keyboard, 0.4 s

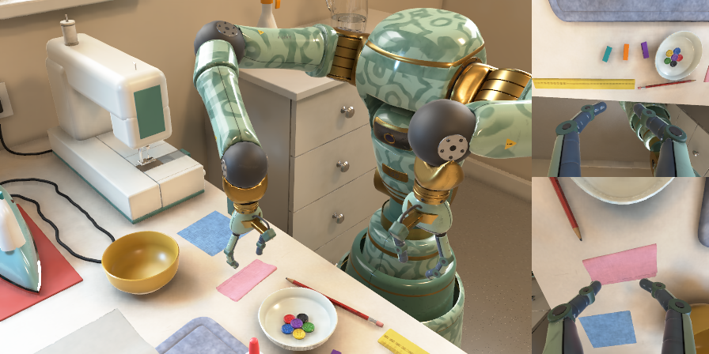R -31 547 638, 0 100 0, -76 0 -65, 38, tips 0 -24 97, 0 24 97. L 176 406 460, 0 100 0, -67 0 74, 26, tips 0 18 97, 0 -19 97. Camera 597, 0 53 85, 100 0 0

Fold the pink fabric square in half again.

R> d2 f7 s2 q3
